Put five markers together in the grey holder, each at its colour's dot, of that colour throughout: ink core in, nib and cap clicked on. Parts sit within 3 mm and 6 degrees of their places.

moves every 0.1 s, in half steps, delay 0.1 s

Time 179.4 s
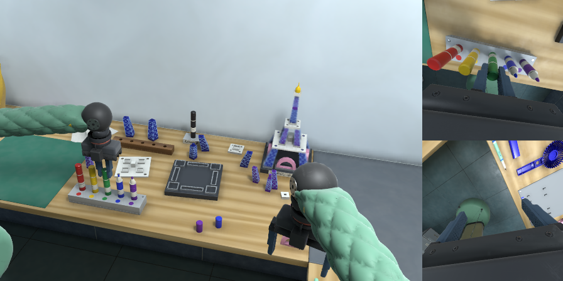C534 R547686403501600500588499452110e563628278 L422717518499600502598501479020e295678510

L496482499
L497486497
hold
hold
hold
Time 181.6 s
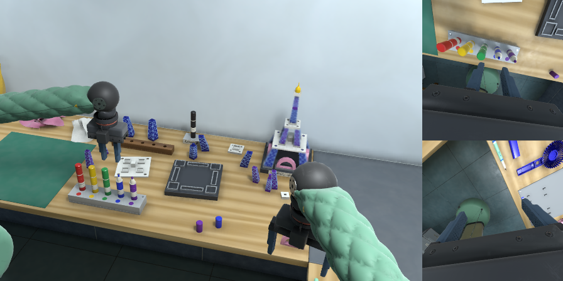C534 R547686403501600500588499452110e563628278 L434696514499600502598501479034e312667514

L600516471e603498522
L596524470e600500517
L597526468e603504514
L597526470e606510511
L601526469e611512507
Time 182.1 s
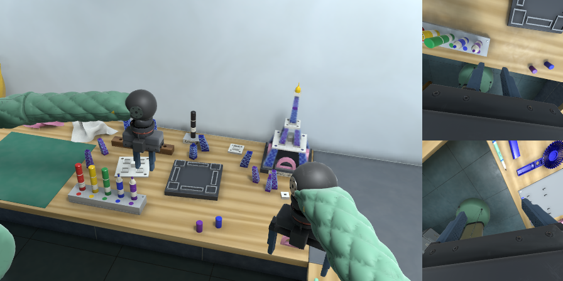C534 R547686403501600500588499452110e563628278 L464703505498600501598502479034e339666518

L603528468e612512503
L603528468e610510497
L602526471
L602526471
L597528470
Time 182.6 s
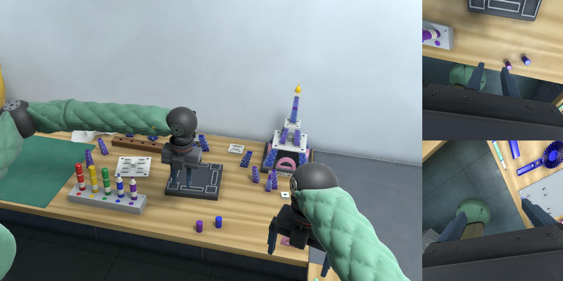C534 R547686403501600500588499452110e563628278 L490710498498600501598502479034e367668517

L594536471
L583546476
L562566483
L537574491
L515564495
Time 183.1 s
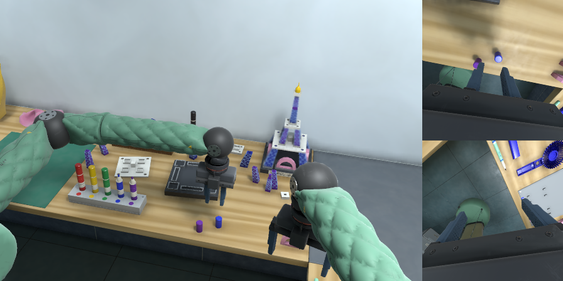C534 R547686403501600500588499452110e563628278 L512724491498600501598502479034e387676513

L501540497
L497516499
hold
hold
hold
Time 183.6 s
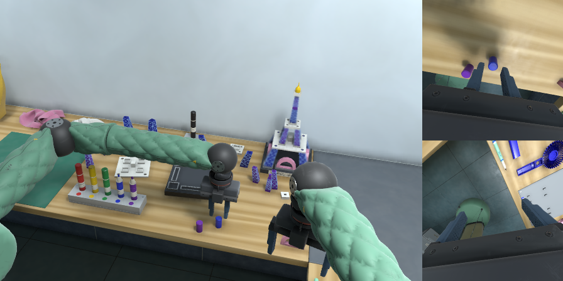C534 R547686403501600500588499452110e563628278 L514732491499600502598501479034e387679513

L498512501
L498528501
L498540501
L498542501
L497528499e508514498
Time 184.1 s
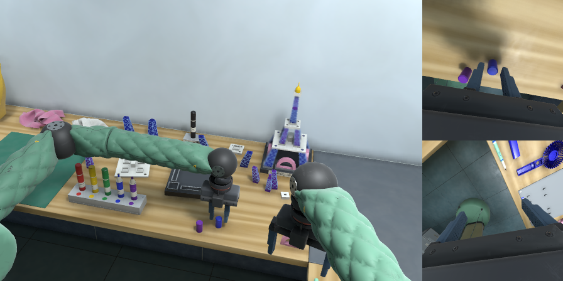C534 R547686403501600500588499452110e563628278 L514739491499600502598501479034e387683513

L497508499
hold
L497498499500500500466
hold
hold
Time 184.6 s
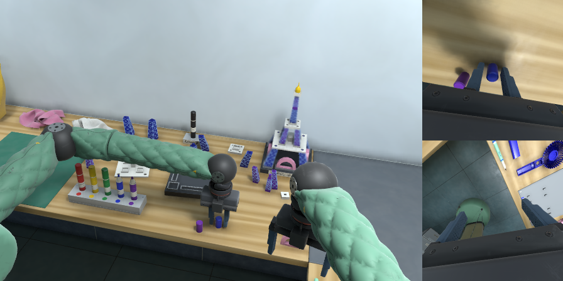C534 R547686403501600500588499452110e563628278 L514742491499600502598501479034e388683513

L497496499
hold
hold
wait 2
L497486499
L496470499
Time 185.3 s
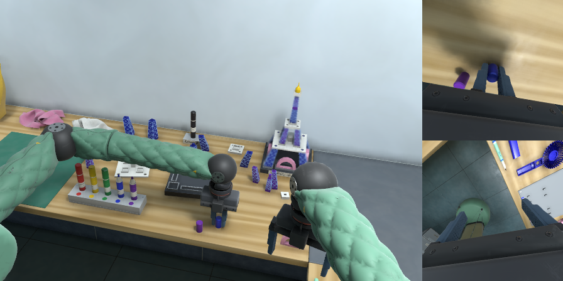C534 R547686403501600500588499452110e563628278 L514741491499600502598501479020e388683513

L496442499
L494420502
L479406507
L457408511
L432420517
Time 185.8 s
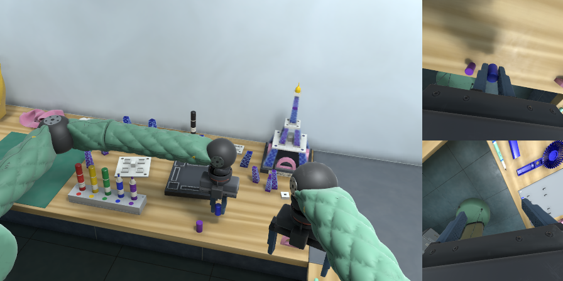C534 R547686403501600500588499452110e563628278 L511723492499600502598501479020e383673514

L412440521
L401448526
L399454527
L403454526e417484509
L404452528
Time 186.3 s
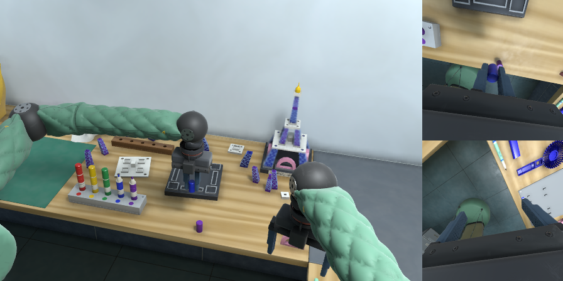C534 R547686403501600500588499452110e563628278 L487709499499600502598501479020e359667518

L400452529
L399456527
L401456526
L402456528e414488493
L401460531
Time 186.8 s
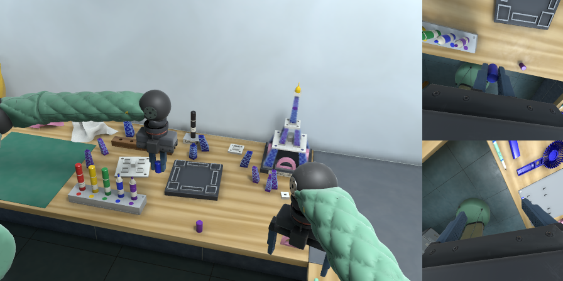C534 R547686403501600500588499452110e563628278 L462697507499600502598501479020e333664517

L399472531
L403504530
L408536528
L433564521e436540490
L460576512e463538495
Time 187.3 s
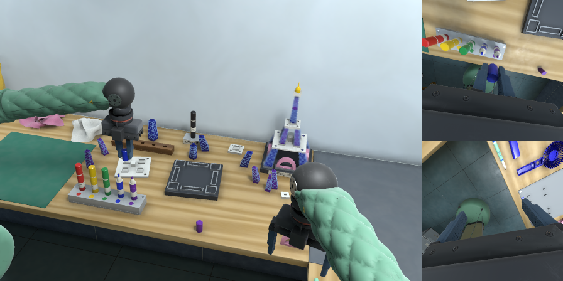C534 R547686403501600500588499452110e563628278 L437698515499600502598501479020e310669514

L480560504e483530499
L493534498
L497514497
hold
hold
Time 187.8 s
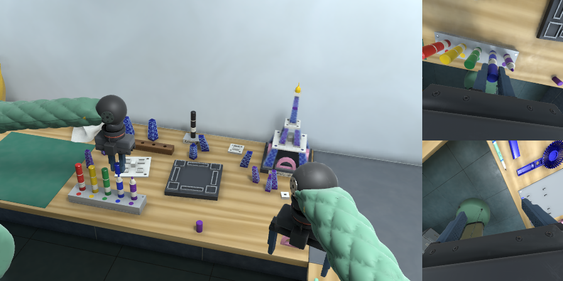C534 R547686403501600500588499452110e563628278 L433710516499600502598502479020e306673514

L497510499
L497520499
L497528497
L497530497
L497530497
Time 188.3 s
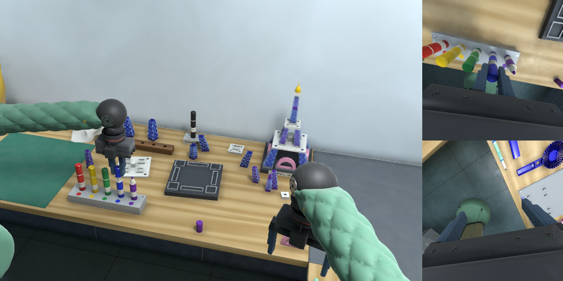C534 R547686403501600500588499452110e563628278 L433715516499600502598501479020e306676514

L497526499
L497518499
L497514499
L497500499
L497486499
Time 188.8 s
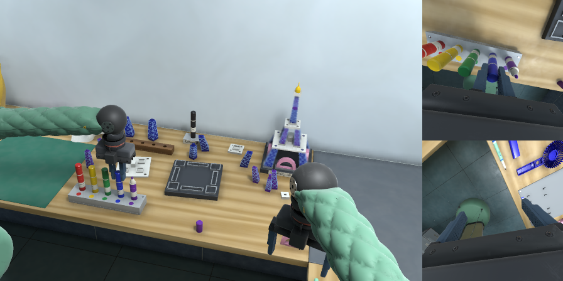C534 R547686403501600500588499452110e563628278 L433717515499600502598501479020e306677514

L497482499
hold
hold
hold
hold
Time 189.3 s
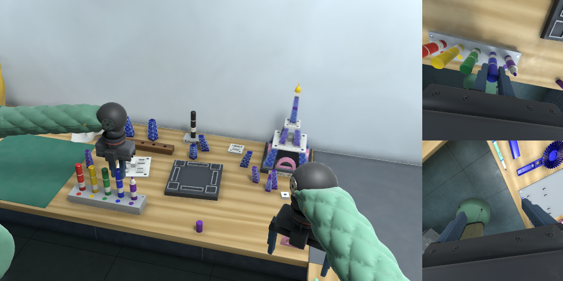C534 R547686403501600500588499452110e563628278 L433715515499600502598501479020e306676514

L498504501
L498510501500500500515e507500502
L497508499500500500511
L497500499
hold
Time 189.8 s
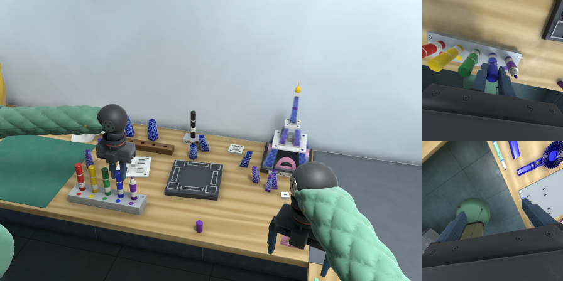C534 R547686403501600500588499452110e563628278 L433717516499600502598502479031e306676514

hold
hold
L497482499499500498503
L497464497
L503440495
L515424493
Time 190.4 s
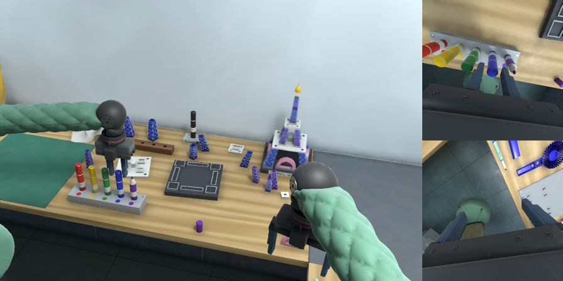C534 R547686403501600500588499452110e563628277 L434710515500600501598501479034e307673514

L539422484
L561432475e576462514
L575462466e586470515
L580490462
L584514461
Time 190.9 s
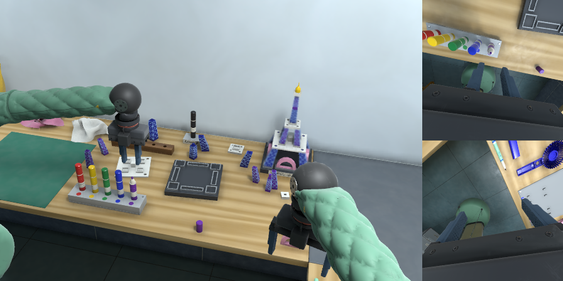C534 R547686403501600500588499452110e563628278 L451697508499600501598501479034e325665517

L580528462
L582536460
L582534460e590508506
L583534457
L582534460
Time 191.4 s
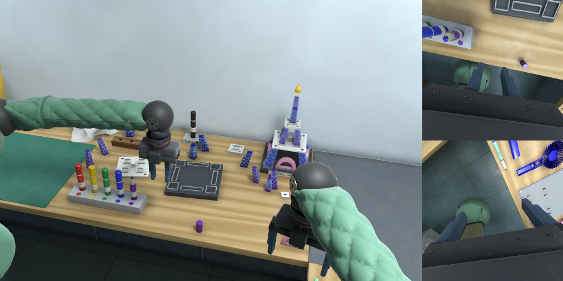C534 R547686403501600500588499452110e563628278 L474707497499600501598501479034e348667518

L577534464
L577538464
L575544464
L571552465
L551568474
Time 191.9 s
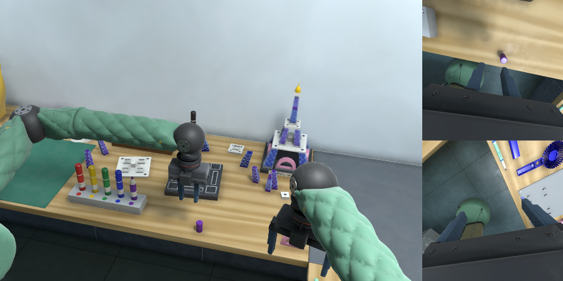C534 R547686403501600500588499452110e563628278 L495719488499600501598501479034e370672517

L527574485e539540496
L508562493e516530499
L499540498e508522500
L496518499e510520499
hold
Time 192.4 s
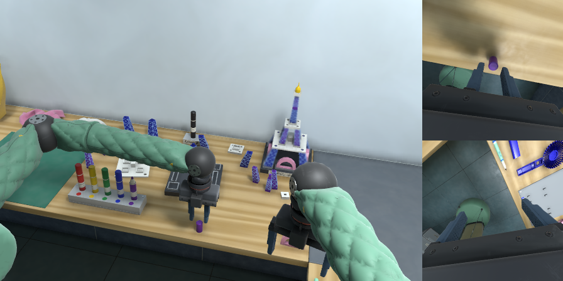C534 R547686403501600500588499452110e563628278 L498733486499600501598501479034e374679517

hold
hold
L498510501
L498524501
L498536501
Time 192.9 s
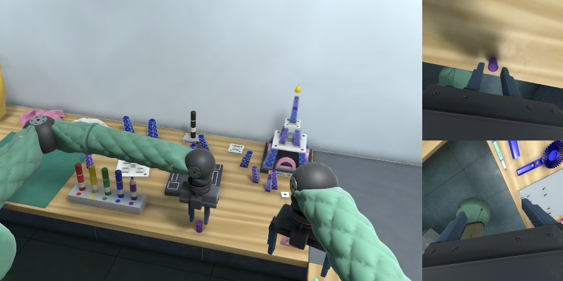C534 R547686403501600500588499452110e563628278 L498737486499600501598501479034e374680517

L498536501
L498524501
hold
hold
L497494499502500499466
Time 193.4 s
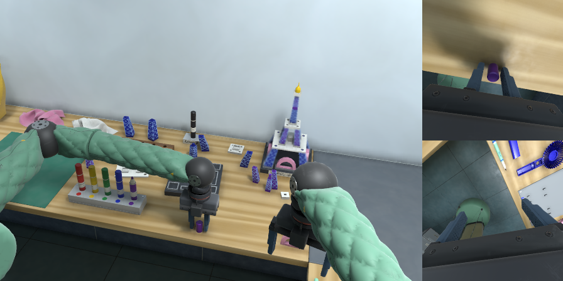C534 R547686403501600500588499452110e563628278 L499741486499600501598501479034e374684517

L497496499
L499498498500500500500
hold
hold
L497498499
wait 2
L497486499
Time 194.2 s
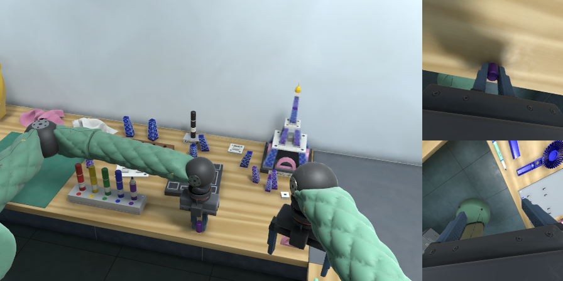C534 R547686403501600500588499452110e563628278 L499741486499600502598501479020e374683517

L497470499
L497444499
L493426498
L479416507
L463414516
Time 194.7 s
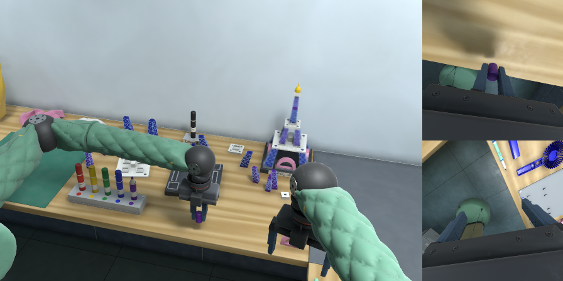C534 R547686403501600500588499452110e563628278 L497727486499600502598501479020e373676517

L446420527
L437428532
L431434534e442470503
L432436530
L430434530
